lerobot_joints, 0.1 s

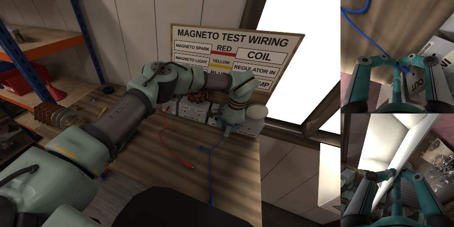R joints 157 64 -134 80 -128 148 -49, 389 -524 322, 0 0 -100, -100 2 0, 0, tips 0 -11 146, 4 2 146, -5 2 145. L joints 95 1 -104 63 -109 95 91, 573 -34 30, 1 0 -100, 52 86 0, 9, tips 0 13 132, 9 -5 130, -11 -8 132. Torso joints 305. Base. Head 23 42. Camera 104 29 507, 69 29 -67, 38 -92 0
{"right_j1.pos": 156.7, "right_j2.pos": 64.0, "right_j3.pos": -134.1, "right_j4.pos": 79.9, "right_j5.pos": -128.3, "right_j6.pos": 147.6, "right_j7.pos": -49.2, "right_grip.pos": 0, "right_thumb_x.pos": 0.0, "right_thumb_y.pos": -10.8, "right_thumb_z.pos": 145.7, "right_index_x.pos": 4.4, "right_index_y.pos": 2.2, "right_index_z.pos": 145.7, "right_middle_x.pos": -5.0, "right_middle_y.pos": 2.3, "right_middle_z.pos": 145.3, "left_j1.pos": 94.8, "left_j2.pos": 1.0, "left_j3.pos": -103.9, "left_j4.pos": 63.1, "left_j5.pos": -108.6, "left_j6.pos": 94.9, "left_j7.pos": 91.1, "left_grip.pos": 6, "left_thumb_x.pos": 0.0, "left_thumb_y.pos": 13.0, "left_thumb_z.pos": 131.9, "left_index_x.pos": 9.5, "left_index_y.pos": -5.2, "left_index_z.pos": 129.8, "left_middle_x.pos": -10.7, "left_middle_y.pos": -7.8, "left_middle_z.pos": 132.0, "t1.pos": 304.5, "forward.pos": 0.0, "left.pos": 0.0, "turn_left.pos": 0.0, "pan.pos": 22.6, "tilt.pos": 41.7}

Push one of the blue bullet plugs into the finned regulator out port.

{"right_j1.pos": 156.8, "right_j2.pos": 64.1, "right_j3.pos": -134.0, "right_j4.pos": 80.0, "right_j5.pos": -128.3, "right_j6.pos": 147.6, "right_j7.pos": -49.2, "right_grip.pos": 24, "right_thumb_x.pos": 0.0, "right_thumb_y.pos": 14.6, "right_thumb_z.pos": 128.7, "right_index_x.pos": -26.6, "right_index_y.pos": -15.7, "right_index_z.pos": 115.6, "right_middle_x.pos": 25.7, "right_middle_y.pos": -14.9, "right_middle_z.pos": 116.5, "left_j1.pos": 94.5, "left_j2.pos": 0.2, "left_j3.pos": -104.1, "left_j4.pos": 60.7, "left_j5.pos": -108.4, "left_j6.pos": 94.9, "left_j7.pos": 89.4, "left_grip.pos": 0, "left_thumb_x.pos": 0.0, "left_thumb_y.pos": 11.0, "left_thumb_z.pos": 131.0, "left_index_x.pos": 8.9, "left_index_y.pos": -4.9, "left_index_z.pos": 129.5, "left_middle_x.pos": -7.9, "left_middle_y.pos": -4.4, "left_middle_z.pos": 129.9, "t1.pos": 304.6, "forward.pos": 0.0, "left.pos": 0.0, "turn_left.pos": 0.0, "pan.pos": 22.5, "tilt.pos": 41.7}
